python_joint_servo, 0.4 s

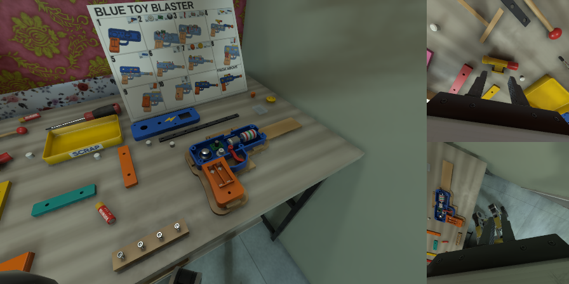R joints -5 136 37 102 -38 101 -129, 322 -269 287, 0 0 -100, -26 -97 0, 15. L joints 91 109 -80 99 -84 105 -124, 236 558 60, -4 -9 -100, 91 -42 0, 46. Torso joints 254. Base. Head 12 45. Camera 120 17 329, 69 15 -71, 21 -98 0
right.servo_j([-0.093, 2.369, 0.648, 1.783, -0.670, 1.760, -2.259])
right.gripper.move(0.015)
left.servo_j([1.592, 1.908, -1.388, 1.735, -1.459, 1.826, -2.158])
left.gripper.move(0.046)
torso.move(0.254)
base.move(0.000, 0.000, 0.000)
head.move(0.211, 0.785)

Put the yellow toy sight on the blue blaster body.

left.servo_j([1.578, 1.956, -1.420, 1.841, -1.521, 1.739, -2.111])
